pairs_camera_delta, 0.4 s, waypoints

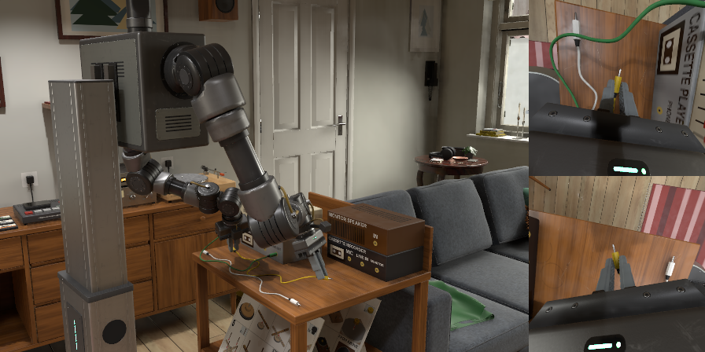R 166 285 1530, 37 93 1, -52 22 -83, 11. L -107 248 1838, -1 79 61, 90 -26 35, 11. Base. Camera 645, -1 -98 -20

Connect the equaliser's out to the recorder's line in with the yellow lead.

R: position x=+38 y=-7 z=+26 rotation rx=-1.3 ry=-22.0 rz=-4.1 grip=-11 | L: position x=+11 y=-13 z=-15 rotation rx=+0.3 ry=+23.9 rz=+5.6 grip=-11 | base forward=+0 left=+0 turn_left=+0.0
